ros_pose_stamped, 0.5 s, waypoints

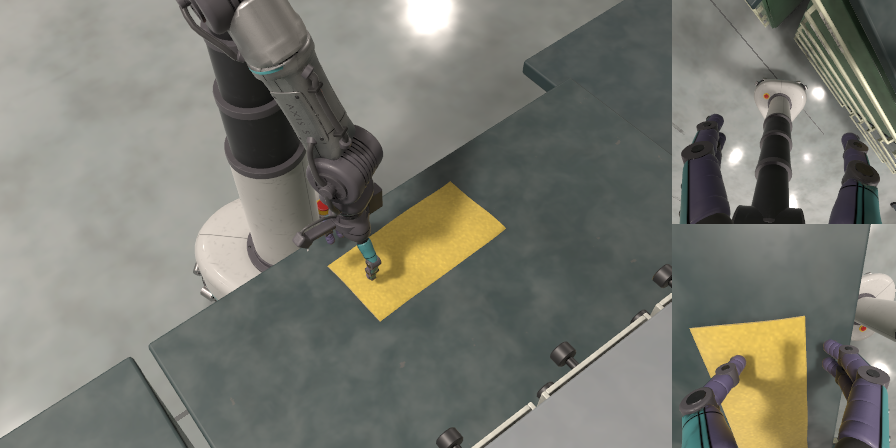R 248 -410 909, -2 1 -100, -73 69 2, 57, tips 0 -35 96, 8 34 97, -8 34 97. L 276 -9 1087, 0 0 -100, 0 -100 0, 83, tips 0 50 96, 8 -49 97, -8 -49 97. Camera 372 -890 1692, -16 55 -82, 98 17 -8
right_pose: {position: {x: 0.2479, y: -0.4098, z: 0.9093}, orientation: {x: 0.397, y: -0.918, z: -0.008, w: 0.005}}
right_gripper: {position: 0.0574}
right_thumb: {thumb_x: 0.0000, thumb_y: -0.0346, thumb_z: 0.0960}
right_index: {index_x: 0.0076, index_y: 0.0342, index_z: 0.0967}
right_middle: {middle_x: -0.0076, middle_y: 0.0340, middle_z: 0.0969}
left_pose: {position: {x: 0.2759, y: -0.0093, z: 1.0867}, orientation: {x: -1.000, y: 0.000, z: 0.000, w: 0.000}}
left_gripper: {position: 0.0832}
left_thumb: {thumb_x: 0.0000, thumb_y: 0.0500, thumb_z: 0.0960}
left_index: {index_x: 0.0076, index_y: -0.0493, index_z: 0.0967}
left_middle: {middle_x: -0.0076, middle_y: -0.0493, middle_z: 0.0967}

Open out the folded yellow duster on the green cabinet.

right_pose: {position: {x: 0.2484, y: -0.4101, z: 0.8995}, orientation: {x: 0.398, y: -0.917, z: -0.007, w: 0.005}}
right_gripper: {position: 0.0576}
right_index: {index_x: 0.0076, index_y: 0.0340, index_z: 0.0973}
right_middle: {middle_x: -0.0076, middle_y: 0.0339, middle_z: 0.0973}
left_pose: {position: {x: 0.2757, y: -0.0090, z: 1.0865}, orientation: {x: -1.000, y: 0.000, z: 0.000, w: 0.000}}
